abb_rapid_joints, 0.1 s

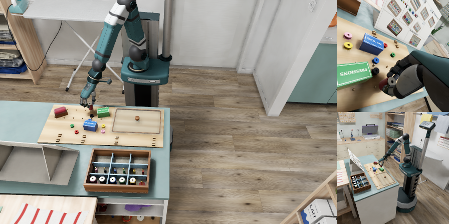R joints 37 5 141 -3 0, 397 -232 67, 0 0 -100, 80 -60 0, 20, tips 15 28 124, 22 62 126, 4 64 125. Torso joints 588. Base. Camera 1401 212 1133, -68 0 -73, -5 100 6
MoveAbsJ [36.6,4.5,141.2,-2.9,-0.1], vmax, fine, tool0;
g_MoveTo 20.2;
Set_thumb [14.7,27.5,124.4];
Set_index [21.9,61.5,125.6];
Set_middle [4.0,64.0,125.3];
Set_torso [587.6];
Set_base [0.0,0.0,0.0];

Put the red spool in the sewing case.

MoveAbsJ [36.5,0.2,139.9,2.8,0.0], vmax, fine, tool0;
g_MoveTo 5.5;
Set_thumb [16.1,38.3,122.0];
Set_index [21.1,53.1,122.9];
Set_middle [4.1,60.3,124.1];
